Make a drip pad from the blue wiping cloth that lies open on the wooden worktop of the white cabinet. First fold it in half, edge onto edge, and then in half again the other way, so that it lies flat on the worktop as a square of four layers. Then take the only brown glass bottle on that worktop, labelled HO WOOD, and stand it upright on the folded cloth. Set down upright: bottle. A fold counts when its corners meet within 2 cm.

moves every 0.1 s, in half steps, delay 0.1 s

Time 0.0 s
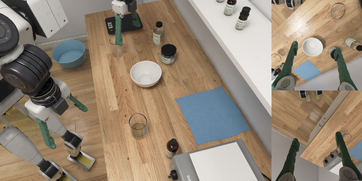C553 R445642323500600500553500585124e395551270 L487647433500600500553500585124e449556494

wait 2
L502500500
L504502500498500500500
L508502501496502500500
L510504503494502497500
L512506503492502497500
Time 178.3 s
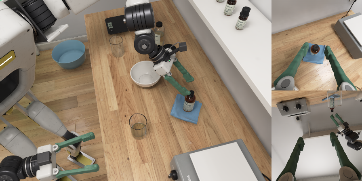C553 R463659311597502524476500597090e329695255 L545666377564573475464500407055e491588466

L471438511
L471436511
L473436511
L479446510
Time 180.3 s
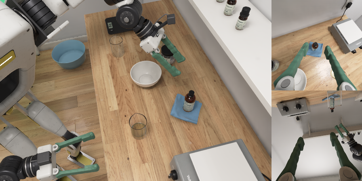C553 R463659311597502524476500597090e329695255 L535644381564573476465500406055e486579470

hold
hold
hold
hold
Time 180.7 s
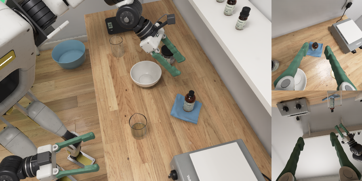C553 R463659311597502524476500597090e329695255 L535644381564573476465500406055e486579470

done
